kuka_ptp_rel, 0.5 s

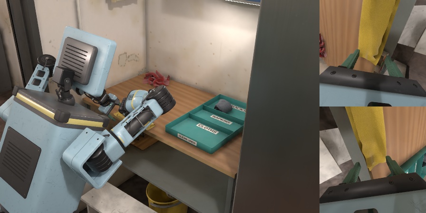R joints 146 12 -122 109 -113 60 16, 553 -26 19, 59 4 -81, 81 -1 59, 74. L joints 145 41 -123 121 -121 60 0, 553 184 20, 59 -3 -81, -81 0 -59, 74. Torso joints 373. Base. Camera -555 -1113 969, 66 58 -47, 66 -75 0

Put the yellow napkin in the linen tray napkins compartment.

R: PTP_REL {A1 -1.45, A2 -3.03, A3 -3.64, A4 7.19, A5 -19.82, A6 8.90, A7 17.14}
R: GRIP(64.7)
L: PTP_REL {A1 -5.05, A2 1.75, A3 -1.45, A4 7.98, A5 -25.11, A6 6.94, A7 14.71}
L: GRIP(63.6)
SET_torso({t1 -1.1})
